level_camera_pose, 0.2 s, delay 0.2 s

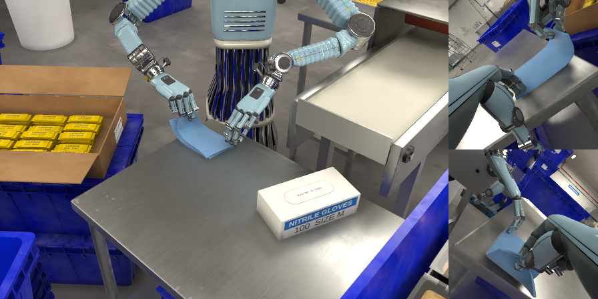R -117 818 1245, 12 99 -9, 74 -15 -65, 0, tips 17 76 125, 18 96 127, 7 70 68, -9 65 58, -22 62 50. L 64 854 1224, 2 100 7, 68 -7 73, 108, tips 16 -23 126, 25 -155 127, 7 -156 127, -11 -156 122, -28 -156 103. Camera 881, 0 61 79, 100 0 0
R471705561512599491574485435000t500500500i500500500m500500500r500500500l500500500 L516714556502600507568493573108t500500500i500500500m500500500r500500500l500500500

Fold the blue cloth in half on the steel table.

R478698554489599510575514435001t500515495i503484495m500499499r499500501l501500500 L516714556503600507568493573108m500501500
